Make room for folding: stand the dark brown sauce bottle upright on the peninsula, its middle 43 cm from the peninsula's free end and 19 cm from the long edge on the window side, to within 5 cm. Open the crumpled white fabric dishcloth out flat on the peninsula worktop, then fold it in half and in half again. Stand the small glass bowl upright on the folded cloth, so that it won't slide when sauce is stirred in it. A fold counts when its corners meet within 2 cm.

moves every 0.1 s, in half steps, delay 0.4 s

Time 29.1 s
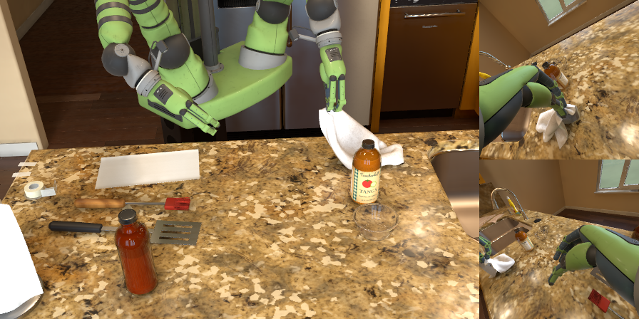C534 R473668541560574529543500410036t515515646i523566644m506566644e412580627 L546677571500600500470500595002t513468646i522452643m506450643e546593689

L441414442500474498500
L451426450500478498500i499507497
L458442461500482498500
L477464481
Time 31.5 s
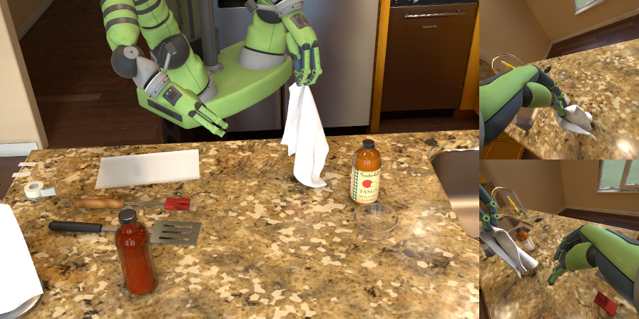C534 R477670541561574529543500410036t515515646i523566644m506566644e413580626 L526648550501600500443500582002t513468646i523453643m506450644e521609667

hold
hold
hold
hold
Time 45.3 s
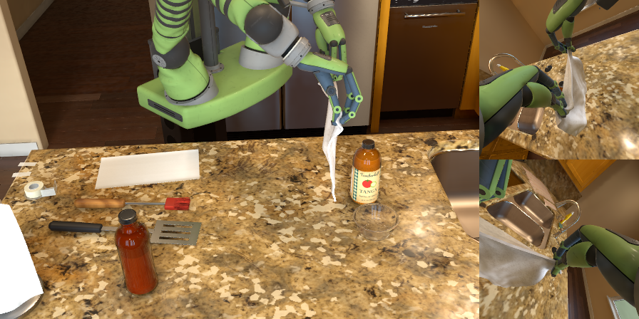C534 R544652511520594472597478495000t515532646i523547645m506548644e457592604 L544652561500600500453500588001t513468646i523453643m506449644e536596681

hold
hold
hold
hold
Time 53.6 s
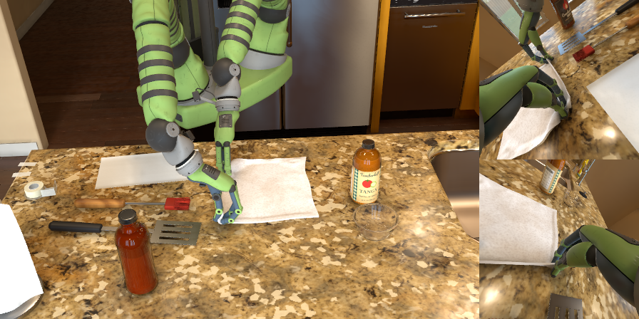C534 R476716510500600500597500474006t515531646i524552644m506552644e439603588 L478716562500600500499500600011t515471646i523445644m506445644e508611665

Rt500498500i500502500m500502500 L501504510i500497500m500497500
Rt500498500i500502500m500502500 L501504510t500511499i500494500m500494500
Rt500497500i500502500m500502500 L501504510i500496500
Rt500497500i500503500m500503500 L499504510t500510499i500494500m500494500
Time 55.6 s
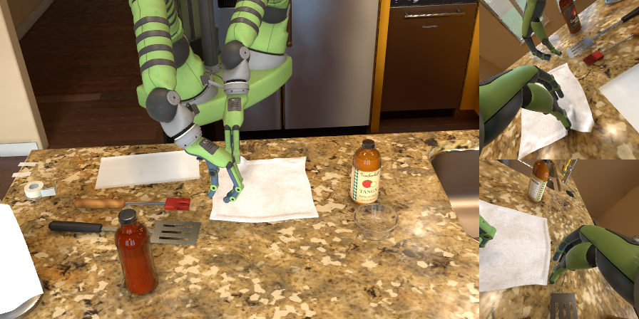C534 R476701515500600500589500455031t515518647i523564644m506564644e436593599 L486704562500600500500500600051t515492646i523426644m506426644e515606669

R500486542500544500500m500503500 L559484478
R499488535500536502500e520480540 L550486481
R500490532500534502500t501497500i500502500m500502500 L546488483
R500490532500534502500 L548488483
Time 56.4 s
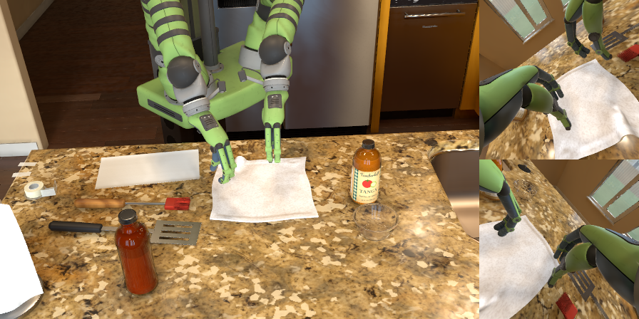C534 R476697531500600500548500412045t515511646i523570644m506571644e435580619 L510698552500600500500500600052t515492646i523425644m506426644e534612666

R501484548498550502500m500503500 L571482472
R500484542498546502500 L565484475
R498488533498534500500e593516560 L548486483
R499492518500520500500e553512531 L523492491
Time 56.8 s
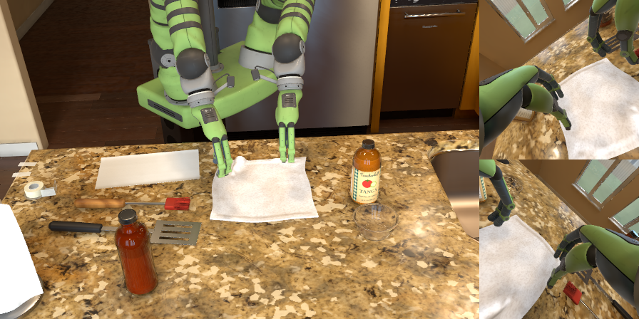C534 R476696536501600501527500404049t515509646i524573644m506572644e446577628 L519696548500600500500500600052t515492646i523425644m506426644e539615665

hold
hold
hold
hold
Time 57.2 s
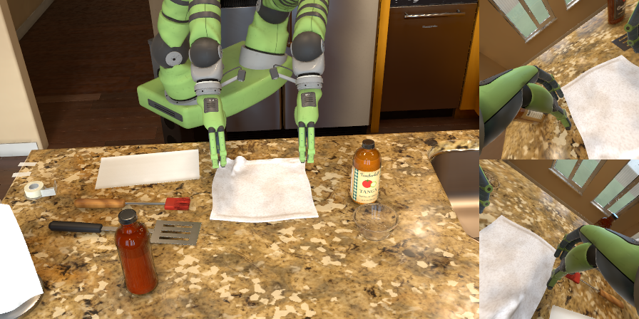C534 R476693543500600500502500400052t515508646i524574644m506575644e467578642 L530694544500600500500500600052t515492646i523425644m506426644e544620662

hold
R497516506 L497516506
R493536511500502500500 L495536507500502500500
R490562516 L491562509500504500500
R490574516500504500500 L489574508
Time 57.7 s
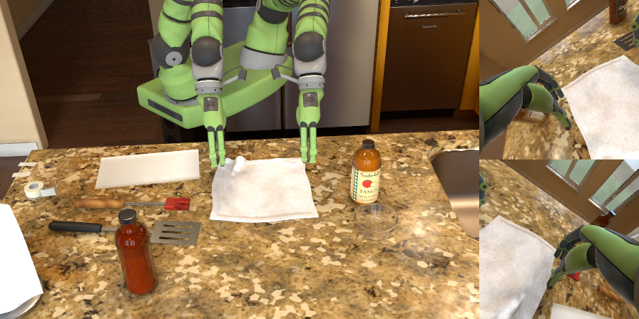C534 R476693543500600500500500400052t515508646i524574644m506575644e470579644 L530693543500600500500500600052t515492646i523425644m506426644e544621662

R492574515 L489576508498504500500
R494568513 L491568507
R495556509498502500500 L495556507
R497546506 L499546504
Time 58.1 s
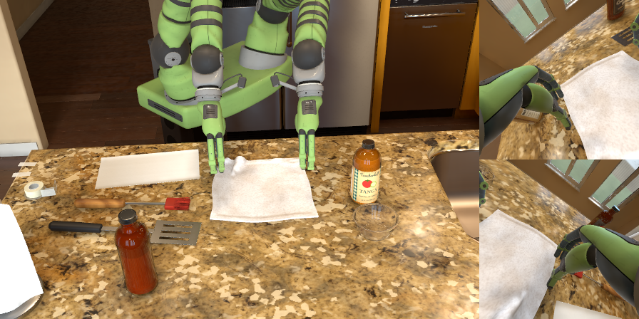C534 R475701544500600500499500400052t515508646i524574644m506575644e469579640 L529700544500600500501500600052t515492646i523425644m506425644e544622662

R498534502 L499536504
R500524502 L501526504
R500514502 L500514502
L500506502
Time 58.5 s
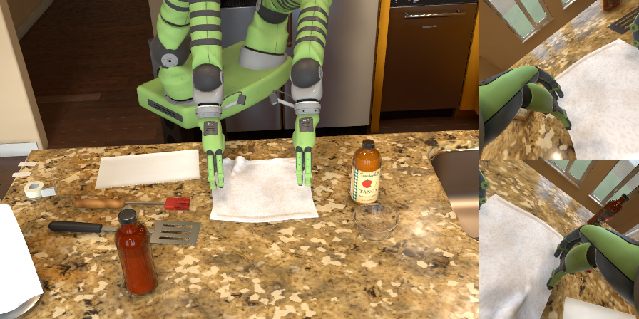C534 R474713546500600500498500400052t515508646i524574644m506575644e467581631 L528712544500600500502500600052t515492646i523425644m506425644e544625660

R501504504t500500499
Rt500502500i500496500m500497500 Lt500497500i500503500m500503500
R501504504500500500500t500505501i500494500m500494500 Lt500495501i500505500m500505500
Li500505500m500505500
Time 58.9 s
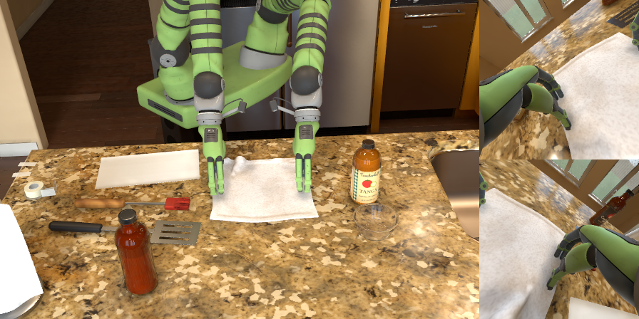C534 R474716546500600500497500400052t515507646i524574644m506575644e466583626 L528717544500600499502501600052t515492646i523425644m506426644e544627659

Rt500505501i500494500m500494500 Lt500495500i500505500m500505500
Ri500494500m500495500 Li500505500m500505500
Ri500494500m500494500 Lt500495500i500505500m500505500
Ri500494500m500495500 Lt500495500i500505500m500505500
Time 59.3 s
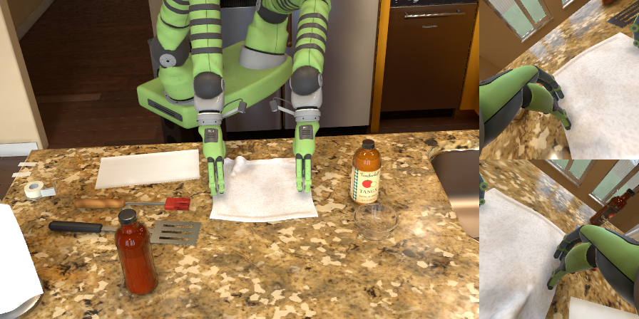C534 R474717546500600500497500400047t514508646i524570644m506570644e466583626 L528717544500600500502500600047t515492646i523429644m506429644e544627659

Rt501501500i500494500m500495500 Lt500495500i500505500m500505500
Rt501500500i499494500m500495500 Lt500495500i500505500m500505500
Ri499494500m500495500 Lt500495500i500505500m500505500
R499502504i500494499m500495500 Lt500495500i500505500m500505500
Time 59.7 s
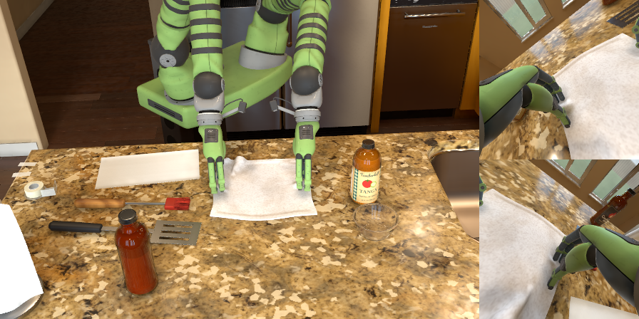C534 R474717546500600501497501400040t514508646i524563644m506564644e467583626 L528717544500600500502500600037t515487646i523435644m506435644e544627659

Ri500494499m500495500 Lt500495500i500505500m500505500
Ri500494500m500495500 Lt500495500i500505500m500505500
Ri500495500m500495500 Lt500495500i500506500m500506500
Ri500495500m500495500 Lt500495500i500506500m500506500
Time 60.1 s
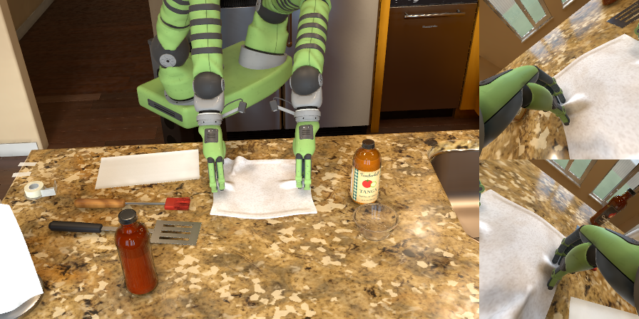C534 R474717546500600500497500400034t514508646i523556644m506557644e467583626 L528716544500600500502500600027t515483646i523441644m506441644e544627659

Ri500494500m500495500 Lt500495500i500506500m500506500
Ri500494500m500495500 Lt500495500i500506500m500506500
Ri500494500m500495500 Lt501495500i500506500m500506500
Rm500494500 Lt501495500i500506500m500506500
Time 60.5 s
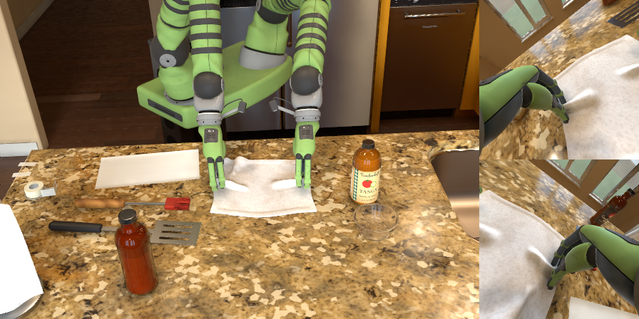C534 R474717546500600500497500400027t515508646i523549644m506551644e466583626 L528716544500600500502500600016t514479647i523448644m506448644e544627659

Rt500503501i499498499m500499500 Lt501499500i500503499m500501499
Rt500509501i498495497m500498498 Lt501493500i499505497m500503498
Rt501515502i497493496m499497498 Lt501486500i497508496m500505497
Rt501517502i498492497m499496498 Lt501482500i497509496m500506497
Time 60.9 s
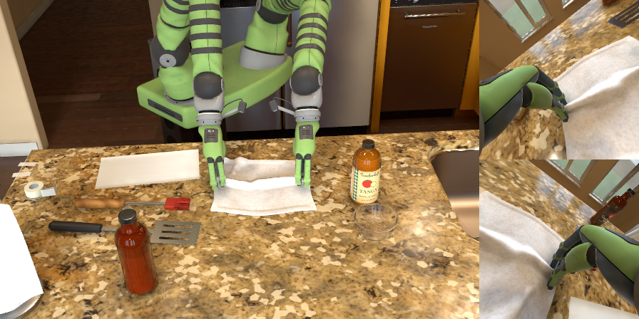C534 R474717546500600500497500400021t515508646i524542644m506545644e466583626 L528716544500600500502500600007t514477646i523454645m506454645e544627659

Li497509496
Rt501514501m500497499
Rt501514501i498496498
hold
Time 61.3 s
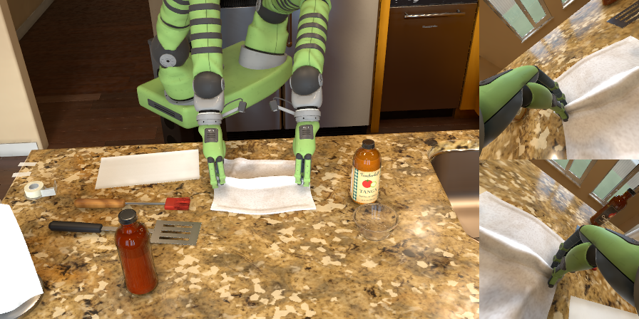C534 R474717546500600501497501400011t514513647i521537642m506541642e466583626 L528716544500600500502500600005t515476646i523456644m506456644e544627659

Rt501514501m500498500
R498502502 L499502504
R499488510 L500488512
R499468520m500498499 L499470520
R500442532 L501442534
R500420544t501512500 L500420544500500500500
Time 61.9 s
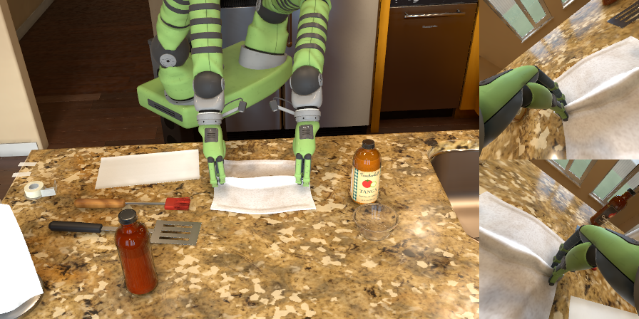C534 R474716546500600501497501400007t514515647i521536642m506538642e466583626 L528716544500600500502500600004t515475647i523456644m507456644e544627659

R501410550 L501408550e521436548
R501408552 L501408552e521438550
R502414554t501513501 L504414554e519440552
R502420556 L502420556e512440555
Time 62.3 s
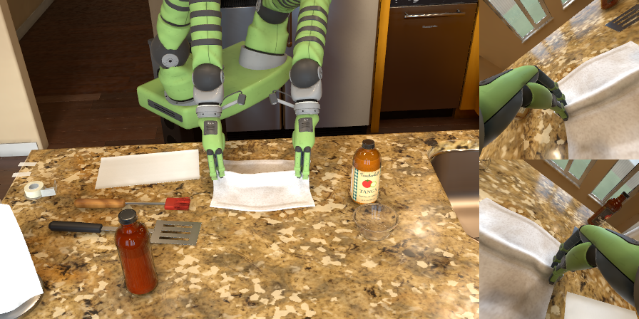C534 R474711549500600500497500400005t514518647i522537643m506538642e467581632 L528711548500600500502500600003t515475647i523456644m507456644e544623661

R502428558 L500428559
R502434558t501512500 L500432561
R502442558 L502442558
R502450556 L502450556
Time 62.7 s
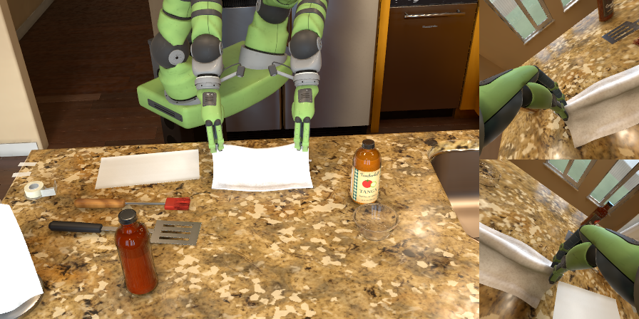C534 R474695558500600500497500400005t514519647i522538643m506538642e468577653 L528695557500600500502500600003t515475647i523456644m507456644e547611670

R501468552 L501468552
R500484546 L500482546
R499502535 L501502536
R499514522 L501514522
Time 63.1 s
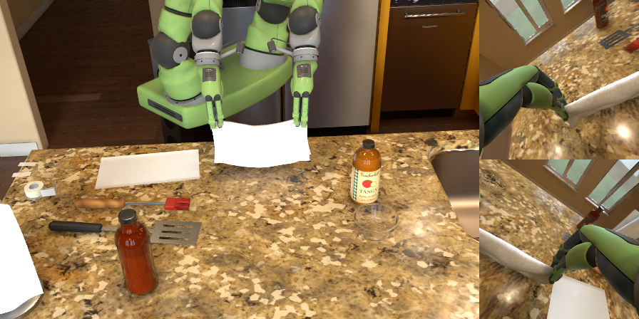C534 R474684568500600499497499400005t514519647i522538643m506538643e470578673 L528684567500600500502500600003t515475647i523456644m507456644e548601680

R499526504 L500526502
R500534486 L498534484
R498538468 L498538468
R498540454 L498542456
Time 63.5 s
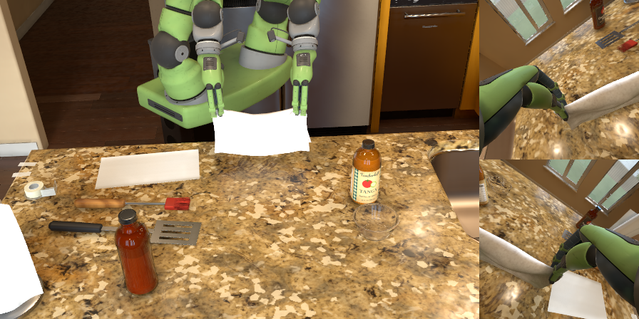C534 R474682575500600500497500400005t514519647i522538643m506538643e471581685 L529682574500600500502500600003t515475647i523456644m507456644e549595688

R496540440 L498540440
R496540430 L496540430
R495544424 L495542424
R497546422 L495548424
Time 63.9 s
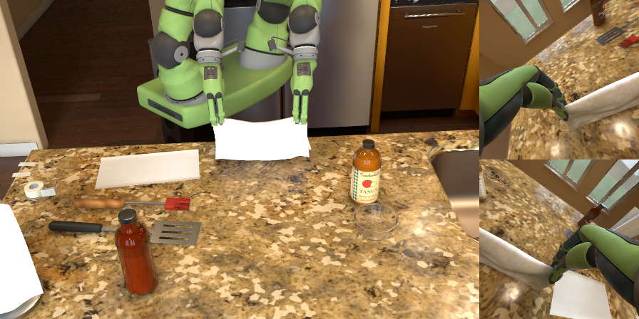C534 R475688572500600500497500400005t514519647i522538643m506538643e471579678 L528688571500600500502500600003t515475647i523456644m507456644e549597685

R498552426 L498554426
R498556428 L498558428
R497558432 L499560432
R497556434 L497558436
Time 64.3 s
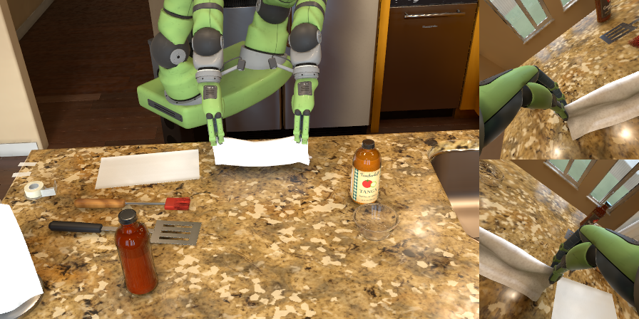C534 R474696559499600500497500400005t514519647i522538643m506538643e470577660 L528696558500600500502500600003t515475647i523456644m507456644e547607674

R498552440 L498554440
R498546446 L498546446
R498534456 L498536456
R500524468 L500526468
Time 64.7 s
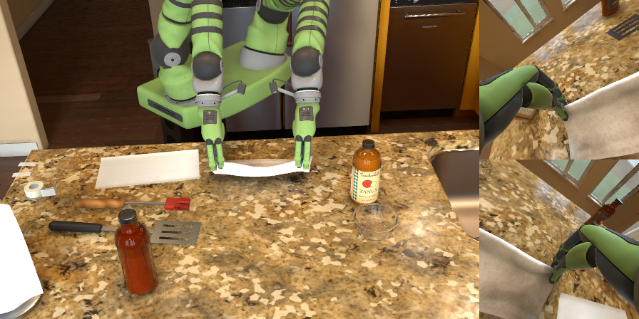C534 R474706546499600500497500400005t514519647i522538643m506538643e469580639 L528706545500600501502499600003t515475647i523456644m507456644e545621662

R499512482 L499512482
L501504494
hold
hold
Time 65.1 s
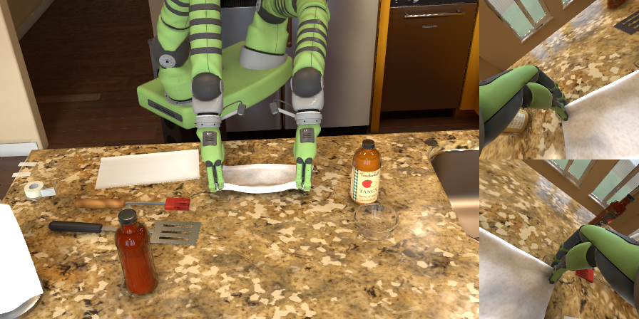C534 R473714536500600500497500400005t514519647i522538643m506538643e468584624 L527714535500600500502500600003t515475647i523456644m507456644e541636654

hold
Rt501510501i500501499m500504500 Lt501489499i499502497m499500498
Rt501505500i501514500m500515501 Lt500498500i500491499m500490499
Rt500502499i501521501m500520501 Lt500504500i500484500m500485500
Rt500499499i501520500m500517500 Lt500507500i500485500m500485500
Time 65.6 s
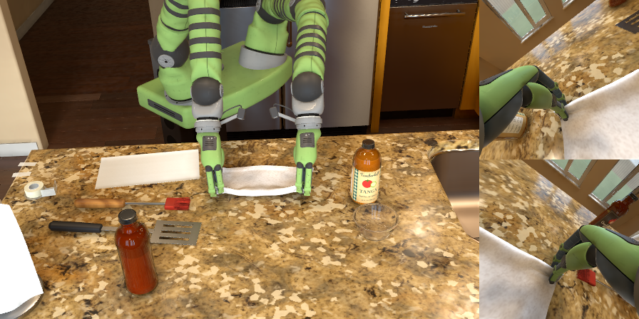C534 R473715535500600500497500400005t514518647i522538643m506538643e467586620 L527715534500600500502500600003t515475647i523456644m507456644e540640652

Ri500512501 Lt500508500
Ri500504500m500504500 Lt500506500i500497500m500497500
Rt500498500
R500494502 L498496502
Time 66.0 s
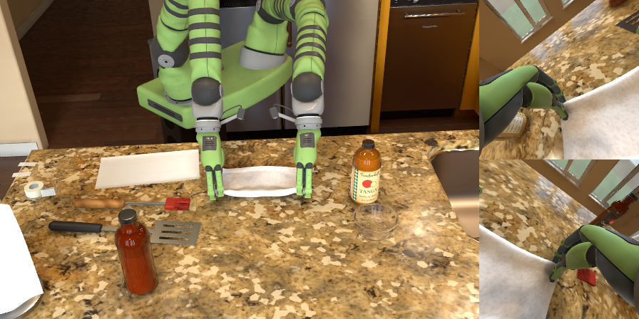C534 R473715535500600500497500400019t515522647i523555643m506555643e467586620 L527715534500600500502500600016t515475647i523444644m506444644e540640652

R500476500 L500478500
R502456498500498500500 L498456498
R503436494500490500500 L495434507498492500500t500500499
R507428493502480498500t500501500 L486426518498484502500t500498500
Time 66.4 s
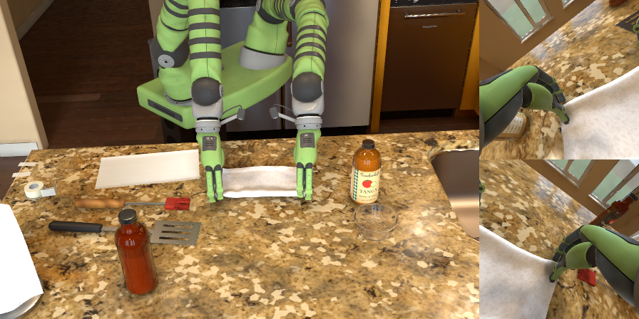C534 R473715535500600500497500400026t515521647i523562644m506562643e467586620 L527715533500600500502500600028t515481647i523438644m506438644e540640652

R513436494504466497500 L479434537497470505500
R520452497505454495500 L469450555497460505500t500499500
R524466499505444495500 L468464571495452505500
R524470499505440493500e371498459 L465472580495448505500e435392556
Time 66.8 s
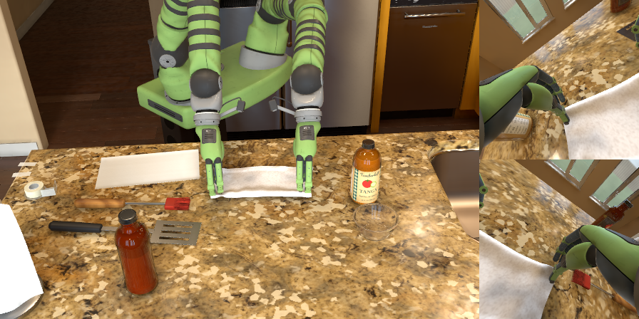C534 R474708534500600500500500400027t515520647i523562644m506562643e467584624 L527708533500600500500500600028t515481647i523438644m506438644e539638653

R526470500505438493500e389508459 L465474584495446507500e425404555
R528470500507438493500e416512461 L465474582495446507500
R529472502507436493500e440516464 L465474582495446507500
R529472502507436491500t500498500i500501500m500502500e465518465 L464476578495446507500t500502500i500498500m500498500
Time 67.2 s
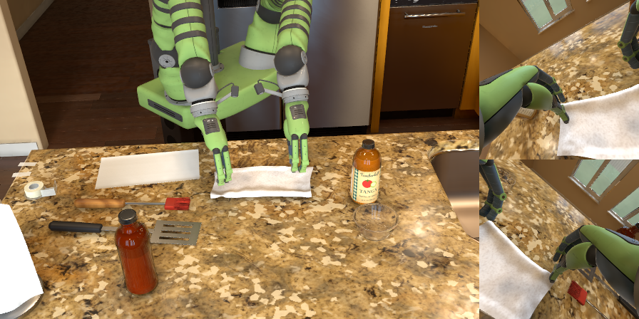C534 R477701533502600504528503404027t515520647i523562644m506562643e450580623 L522700542498600497476503597026t515480647i523438644m506438644e533621660

R531476502507436491500 L463480566495446507500
R533484503507436491500t500497500i500503500m500503500 L462486548497446505500t500503500i500497500m500497500
R533492503507436491500t500495500i500505500m500504500 L459492526497446505500t500504500i500496500m500496500
R533498505507438491500t500497500i500503500m500502500 L459498508497446505500t500503500i500498500m500498500
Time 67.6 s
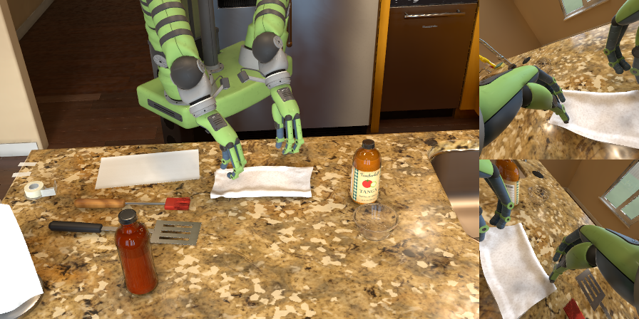C534 R482696533502600509562506422027t515520647i523562644m506562643e435581617 L515696556495600492446504584026t515480647i523438644m506438644e519605670

R533500505507438493500t500494499i500506500m500506500 L457502498495446507500t500506500i500494500m500494500
R533502507507438493500t500497500i500503500m500503500 L459502494495446507500t500503500i500497500m500498500
R533502507507438495500t500492499i500507500m500508500 L459502494495446507500t500508499i500493500m500493500
R529502506505442495500t500497500i500502500m500502500 L461502493497448505500t500503499i500498500m500497500
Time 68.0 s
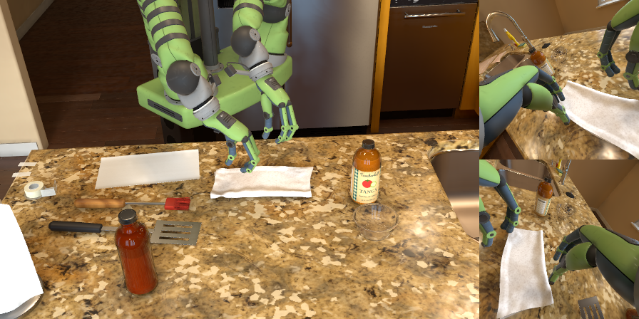C534 R488694533503599514587505451035t515516647i523566644m506566643e434585610 L509693563494599487422504562034t515484647i523434644m506434644e505600675

R527500506505450495500t500493499i500506500m500506500 L465502495497456505500t500507499i500494500m500494500
R521500505505460495500 L473502496496466503500
R513500504504476497500 L484500498498480502500
hold
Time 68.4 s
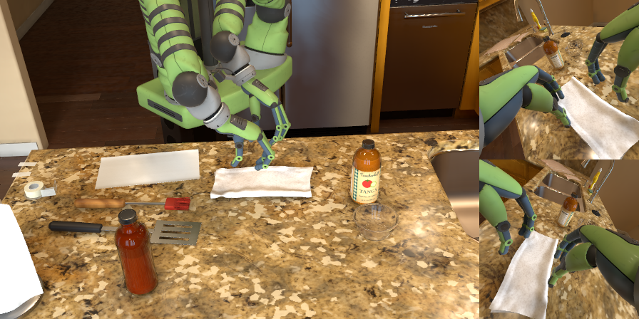C534 R493694534500598518599502487047t515511646i523572644m506572643e439591602 L502694561495598482406502533046t515490646i523428644m506428644e495606672

hold
hold
hold
R505514507 L506514501
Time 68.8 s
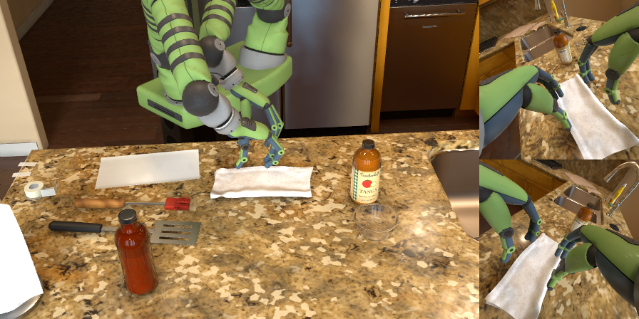C534 R497695534498598521600500510056t515506646i523577644m506577643e443596595 L497695560497598480401500514056t515495646i523424644m506424644e489614668

R510534513500502500500 L510534501498502500500
R515556518 L518556499
R517568520500504500500e520518485 L520568499500504500500
R515568518 L518568499
R512562514 L512564500
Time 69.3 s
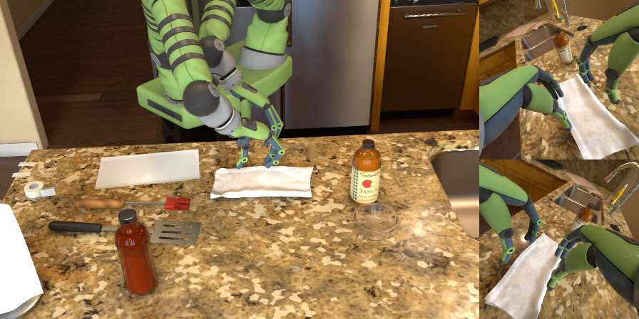C534 R497695535498598521600500510056t515506646i523577644m506577643e443596595 L497695560497598480401500515056t515495646i523424644m506424644e489614668

R505550509 L506550501
R503542504 L503544504
R500532502 L500532502
R501526504 L501526504
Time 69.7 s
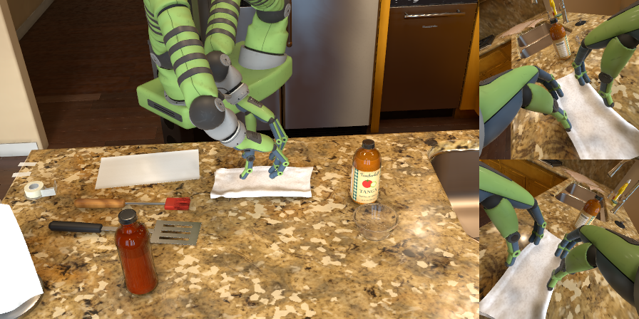C534 R500706537498598521600500508056t515506646i523577644m506577643e446599593 L501706559497598480401500516056t515495646i523424644m506424644e489617665

L500516502
R501506504
Rm500500501 Lm500499500
Rt500503500i500497500m500498500 Lt500497500i500503500m500502500
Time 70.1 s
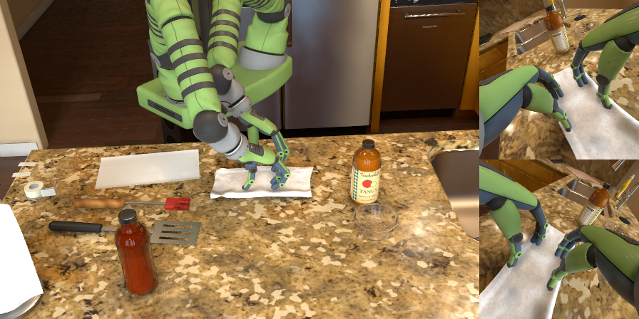C534 R500715538498598521600500508056t515506646i523577644m506577643e448602590 L501715559497598480401500517056t515495646i523424644m506424644e489621663

Rt500505500i500495500m500496500 Lt500495500i500505500m500504500
Rm500496500 Lm500504501
Rt500505500i500495500m500496500 L501504504t500495501i500505500m500504501
Rt500505500i500495500m500496501 Lt500495500i500505500m500504500
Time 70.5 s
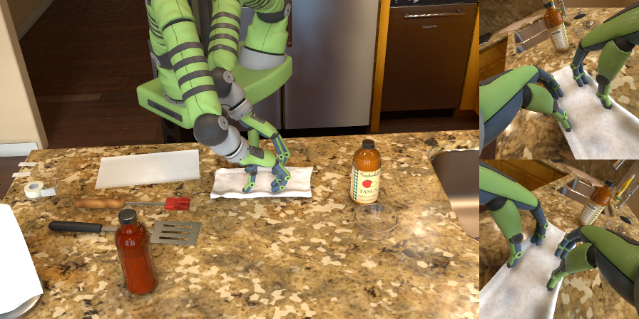C534 R500716538498598521600500508056t515505646i523576644m506576643e448603589 L502716559497598480401500517056t515495646i523424644m506424643e488622663

Rt500505500i500495500m500496501 Lt500495500i500505500m500505500
Rt499505500i500495500m500496500 Lt500495500i500505500m500505500
Rt499505500i500495500m500495500 Lt499495500i500505500m500504500
Rt499505500i500495500m500495500 Lt499495500i500505500m499504500
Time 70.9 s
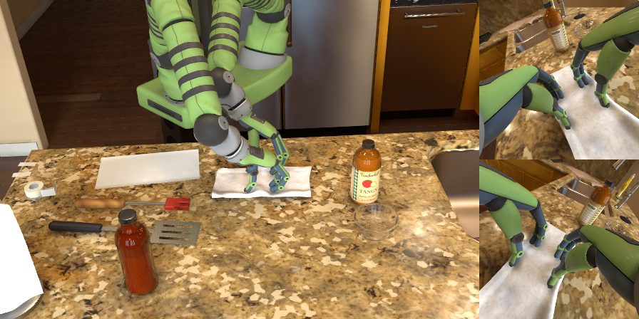C534 R500716538498598521600500508047t515510646i523571644m506572643e448603589 L501716559496598480401500517047t515491646i523429644m506428644e489622663

Rt499505500i500495500m500496500 Lt499495500i500505500m499504500
Rt499505500i500495500m500496500 Lt499495500i500505500m500504501
Rt499505500i500495500m500496500 Lt499495500i500505500m500504501
Rt500505500i500495500m500496501 Lt500495500i500505500m500504500
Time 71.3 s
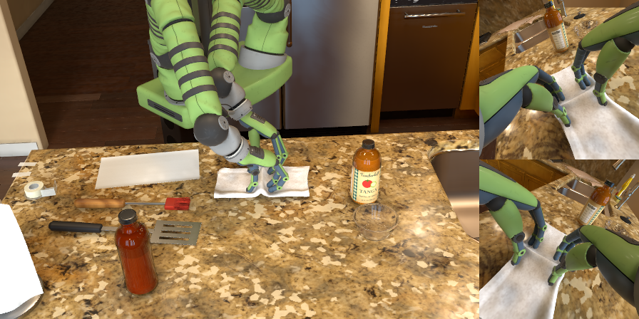C534 R500716538498598521600500508036t516515646i523565644m506567643e448603589 L502716559496598480401500517037t516486646i523435644m507433643e489622663

Rt500505500i500495500m500496501 Lt500495500i500506500m500505500
Rt500505500i500494500m500495500 Lt500495500i500506500m500505500
Rt499505500i500494500m500495500 Lt499495500i500506500m500505500
Rt499505500i500494500m500495500 Lt499495500i500506500m500505500
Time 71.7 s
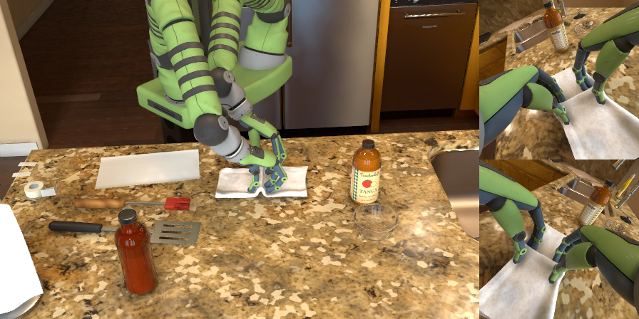C534 R500716538498598521600500508027t515519647i523559644m506562643e448603589 L501716559496598479401500517027t515482647i523441644m506438644e489622663

Rt499505500i499493499m499495500 Lt499495500i500507499m500505500
Rt500505500i499493499m499495500 Lt500495500i500507499m500505500
Rt499500500i499493499m500495500 Lt499500500i499507499m499505500
Ri500493499m500495500 Li499507499m499506500
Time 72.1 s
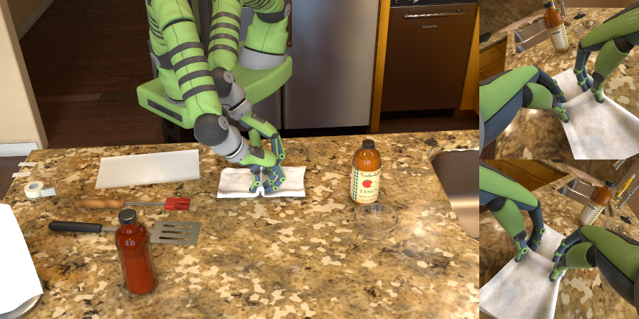C534 R500716538498598521600500508018t515523647i524553644m507557644e448603589 L502716559496598479401500517018t516479647i523447644m506443644e489622663

Ri500499499m500494500 Lm500506500
Rt500501500m500494500 Li499505499m500506499
Rt500501500m500497499 Lt500499500i499502499m500506499
Rt500506500i498493498 Lt500496500i498504498m500502499
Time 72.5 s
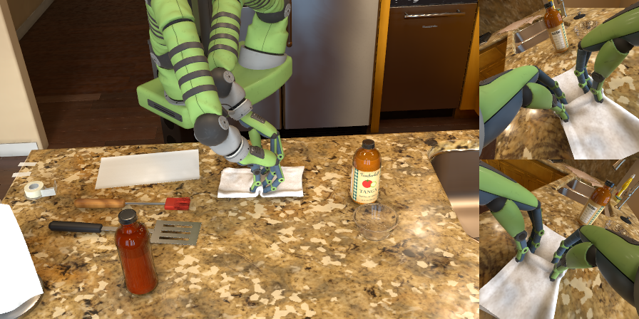C534 R501716538498598521600500508012t515523647i524548645m506552644e448603589 L502716559496598479401500517012t515478647i524453645m507448644e489622663

Rt500512500i497489496m499497497 Lt500490500i497508496m499503498
Rt500516500i497487495m499495497 Lt500484500i497511495m499505497
Lt501484500
Lt501484500i497511495
